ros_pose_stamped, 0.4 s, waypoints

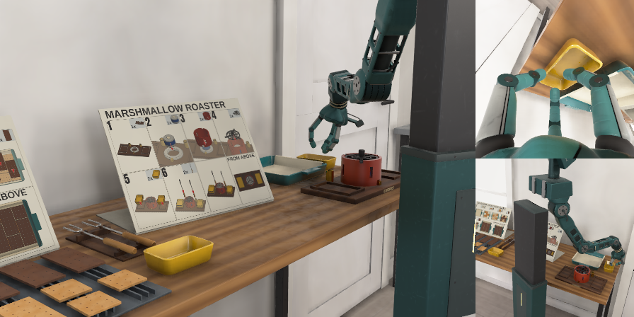R 603 -102 68, 19 30 -94, -57 81 14, 34, tips 0 -25 152, 22 13 152, -22 13 152. Base. Camera -1020 910 408, 90 -39 -20, -40 -92 0
pose: {position: {x: 0.6034, y: -0.1017, z: 0.0676}, orientation: {x: -0.283, y: 0.942, z: 0.115, w: 0.138}}
gripper: {position: 0.0336}
thumb: {thumb_x: 0.0000, thumb_y: -0.0253, thumb_z: 0.1523}
index: {index_x: 0.0217, index_y: 0.0125, index_z: 0.1523}
middle: {middle_x: -0.0217, middle_y: 0.0125, middle_z: 0.1524}
base: {forward: 0.0000, left: 0.0000, turn_left: 0.000}

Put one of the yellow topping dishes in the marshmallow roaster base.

pose: {position: {x: 0.6035, y: -0.1018, z: 0.0302}, orientation: {x: -0.258, y: 0.949, z: 0.112, w: 0.141}}
gripper: {position: 0.0334}
thumb: {thumb_x: 0.0000, thumb_y: -0.0249, thumb_z: 0.1523}
index: {index_x: 0.0218, index_y: 0.0125, index_z: 0.1523}
middle: {middle_x: -0.0213, middle_y: 0.0130, middle_z: 0.1524}
base: {forward: -0.0001, left: 0.0000, turn_left: 0.000}
